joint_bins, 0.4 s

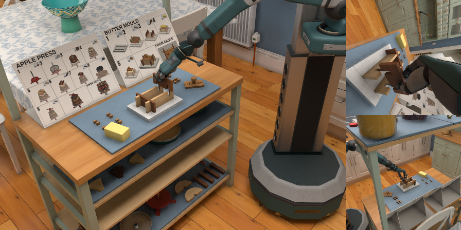R joints 78 64 65 2 -46, 213 -759 132, -35 -41 -84, 74 -68 3, 5, tips 15 34 124, 21 53 126, 4 55 126. Torso joints 706. Base. Camera 1629 -604 961, -81 -6 -59, -5 100 -4

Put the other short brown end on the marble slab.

128 131 126 128 130 0 128 128 128 128 128 128 128 128 128 128 128 128 128
